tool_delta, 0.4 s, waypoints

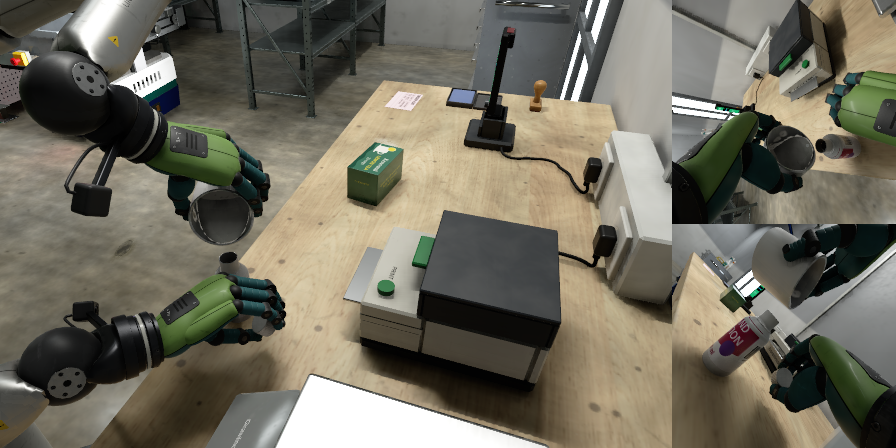R -99 449 401, 64 72 26, 52 -66 55, 21, tips 18 28 124, 20 65 125, 3 64 124, -12 60 121, -27 62 109. L -153 335 490, -7 91 40, -99 0 -17, 70, tips 15 -8 126, 21 -92 126, 4 -92 126, -13 -91 122, -27 -93 108. Camera 502, -1 59 81, 100 1 0

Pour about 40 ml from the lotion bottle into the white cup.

R500500500500500500485t499528489i500478492m502494498r500500500l500500500 L501500499500497500485t502460492i499528499m500509499r500504500l500499500
